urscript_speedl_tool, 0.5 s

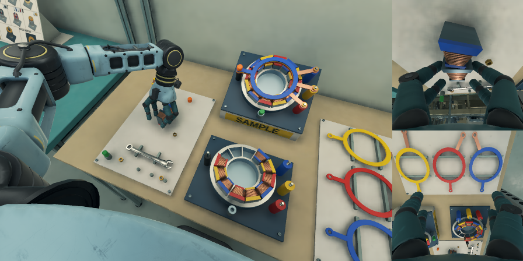R 450 312 135, 0 100 0, -38 0 -93, 112, tips 19 -66 131, 19 66 131, -19 66 131, -19 -66 131. L -129 515 392, -23 91 -35, 84 0 -55, 44, tips 19 30 131, 19 -30 131, -19 -30 131, -19 30 131. Base. Camera 1443, 0 83 55, 100 0 0

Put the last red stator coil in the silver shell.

speedl(in_tool([0.000, 0.000, 0.000, 0.00, 0.00, 0.00]), a=5) # right
rq_move(0) # right
set_thumb([0.000, 0.000, 0.000]) # right
set_index([0.000, 0.000, 0.000]) # right
set_middle([0.000, 0.000, 0.000]) # right
set_ring([0.000, 0.000, 0.000]) # right
speedl(in_tool([0.000, 0.000, 0.000, 0.00, 0.00, 0.00]), a=5) # left
rq_move(194) # left
set_thumb([0.000, -0.018, 0.000]) # left
set_index([0.000, 0.017, 0.000]) # left
set_middle([0.000, 0.019, 0.000]) # left
set_ring([0.000, -0.018, 0.000]) # left
set_base([0.000, 0.000, 0.000])
